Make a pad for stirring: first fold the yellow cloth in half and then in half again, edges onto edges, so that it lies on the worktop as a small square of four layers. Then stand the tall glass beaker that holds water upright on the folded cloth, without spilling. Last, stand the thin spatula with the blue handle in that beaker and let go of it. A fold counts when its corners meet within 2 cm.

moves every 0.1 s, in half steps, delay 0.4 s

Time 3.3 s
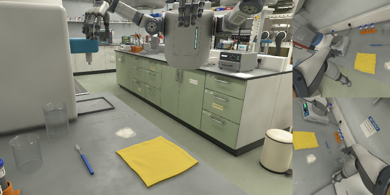C518 R456504456500600499475499403096t515488623i521606624m504606625r487607622l472604602e450463546 L530493412500600500524500597096t515512623i521394624m504394625r487393622l472396602e599471450

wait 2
R506502499497502495500
R511502496494506485500
R519502494492512477500e498506505
R526502490490516466500e499504507
R534500488487520457500e497510511
R540498485485524449500e493518513
R546494484485528440500e493522513
R548486483485532428500e493526513
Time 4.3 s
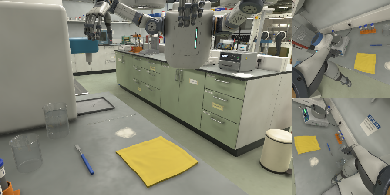C518 R459504455510599495470498405096t515488623i521606624m504606625r487607622l472604602e449465547 L530493412500600500524500597096t515512623i521394624m504394625r487393622l472396602e599471450

R548478480486534418500e493528516
R545470477490536412500e492528511
R542462477493536401500e491534509
R531456478497536396500
R522454478500536390500
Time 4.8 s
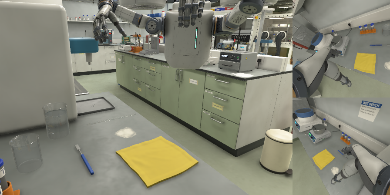C518 R472502450555580475449508414096t515488623i521606624m504606625r487607622l472604602e448470550 L530493412500600500524500597096t515512623i521394624m504394625r487393622l472396602e599471450

R512454480505534385500
R501460481508530383500
R492468482512526381500
R485478481515522379500
R481490483518520380500
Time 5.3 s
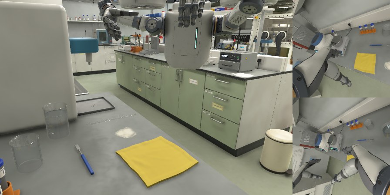C518 R483489442584505446452555431096t515488623i521606624m504606625r487607622l472604602e446479553 L530493412500600500524500597096t515512623i521394624m504394625r487393622l472396602e599471450

R480502484522516383500
R482514485522512387500
R488524486520510397500e496532484
R491532489522510403500e497518486
R499536489521508410500e496516481
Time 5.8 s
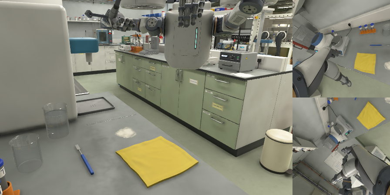C518 R479478437532441426521581445096t515488623i521606624m504606625r487607622l472604602e444488551 L530493412500600500524500597096t515512623i521394624m504394625r487393622l472396602e599471450

R504542491519506419500e496518481
R506538494518506430500e498514485
R507534496517504440500e499512487
R510532497516504450500e499512487
R509526500512504459500e500506488
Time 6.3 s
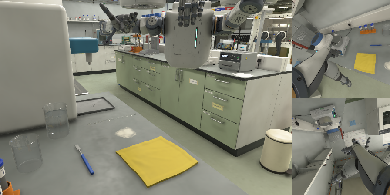C518 R473485433473454415576543452096t515488623i521606624m504606625r487607622l472604602e443496547 L530492412500600500524500597096t515512623i521394624m504394625r487393622l472396602e599471450

R507520501509502470500
R504512500505502484500
hold
R500502500502500499500
hold
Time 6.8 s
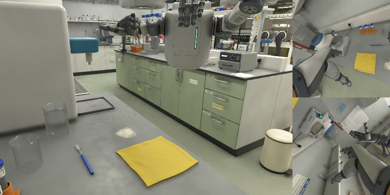C518 R474497431451493413587498451096t515488623i521606624m504606625r487607622l472604602e443500543 L530493412500600500524500597096t515512623i521394624m504394625r487393622l472396602e599471450

hold
hold
R500506500e500506500 L500508500e500508500
R500518500e500518500 L500518500e500518500
R500530500e500530500 L500530500e500530500
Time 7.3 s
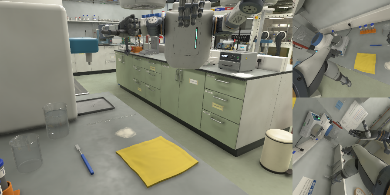C518 R475499431450500413586493450096t515488623i521606624m504606625r487607622l472604602e443500542 L530493412500600500524500597096t515512623i521394624m504394625r487393622l472396602e599471450

R500540500e500538500 L500540500e500538500
R500550500e500544500 L500548500e502546499
R500550500e500546500 L502550499e502548499
R500546500e500544500 L502546499e502546499
R500544500e500544500 L500546500e500544500
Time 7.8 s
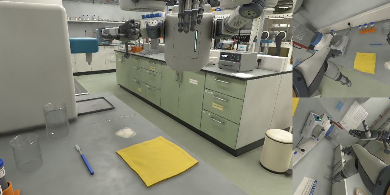C518 R475504431450500413587493450096t515488623i521606624m504606625r487607622l472604602e443504542 L530498412500600500524500597096t515512623i521394624m504394625r487393622l472396602e599475450

R500546500e500544500 L500544500e500544500
R500542500e500542500 L500540500e500542500
R500540500e500542500 L500540500e500542500
R500540500e500542500 L500542500e500542500
R500540500e500540500 L500542500e500540500
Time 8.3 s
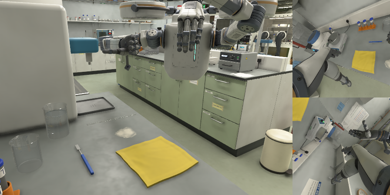C518 R475517431450500413587493450096t515488623i521606624m504606625r487607622l472604602e443516543 L530511412500600500524500597096t515512623i521394624m504394625r487393622l472396602e599488450

R500540500e500540500 L500540500e500540500
R500540500e500540500 L500538500e500540500
R500540500e500540500 L500538500e500540500
R500540500e500540500 L500540500e500540500
R500540500e500540500 L500540500e500538500
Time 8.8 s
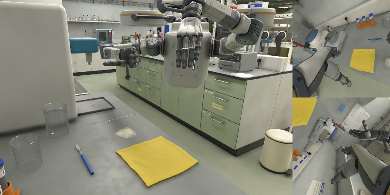C518 R475528431450500413587493450096t515488623i521606624m504606625r487607622l472604602e443528542 L530522412500600500524500597096t515512623i521394624m504394625r487393622l472396602e599500450

R500536500e500536500 L500536500e498536501
R500528500e500536500 L500526500e497532502
R498514501e500524500 L500514500e497520502
hold
hold
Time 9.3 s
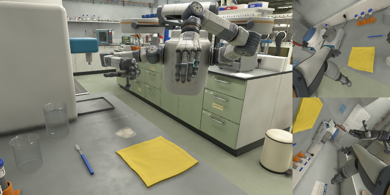C518 R475539431450499413586493450096t515488623i521606624m504606625r487607622l472604602e443539542 L530533412500600500524500597096t515512623i521394624m504394625r487393622l472396602e599511450

hold
hold
hold
R505508493503506489500t500510501i500490501m500489500r500489500l500492504 L505502502500504500500t500490501i500510501m500511500r500511500l500508504
R512516484509514479500t500512501i500488501m500488500r500488500l500491505 L511502503500510500500t500489501i500512501m500512500r500512500l500509505
